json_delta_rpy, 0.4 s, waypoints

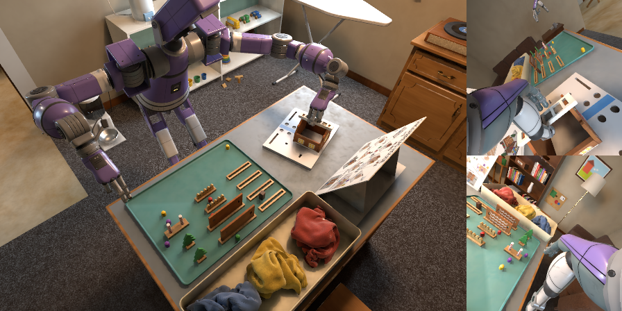R 465 -447 1054, 0 0 -100, 100 9 0, 96, tips 15 -12 123, 23 104 125, 7 106 126, -10 40 66. L 572 376 959, 8 0 -100, -25 97 -2, 40, tips 15 -19 125, 24 -74 125, 6 -75 125, -10 -40 66. Base. Camera 1111 -478 1816, -52 40 -76, 61 79 -1

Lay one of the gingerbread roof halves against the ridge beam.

{"right": {"position": {"x": 20.6, "y": 28.1, "z": -9.0}, "grip": 0.96, "thumb": {"thumb_x": 0.0, "thumb_y": 5.7, "thumb_z": 1.4}, "index": {"index_x": 0.6, "index_y": -1.6, "index_z": 0.0}, "middle": {"middle_x": 0.0, "middle_y": -3.1, "middle_z": 0.0}, "ring": {"ring_x": 0.1, "ring_y": 0.2, "ring_z": 0.4}}, "left": {"position": {"x": 9.1, "y": -27.4, "z": 41.2}, "rotation": {"roll": -3.7, "pitch": -0.7, "yaw": 3.2}, "grip": 0.40, "thumb": {"thumb_x": 0.0, "thumb_y": -1.0, "thumb_z": 0.0}, "index": {"index_x": 0.0, "index_y": 1.0, "index_z": 0.0}, "middle": {"middle_x": 0.0, "middle_y": 1.0, "middle_z": 0.0}, "ring": {"ring_x": -0.1, "ring_y": -0.6, "ring_z": -0.5}}, "base": {"forward": 0.0, "left": 0.1, "turn_left": 0.0}}
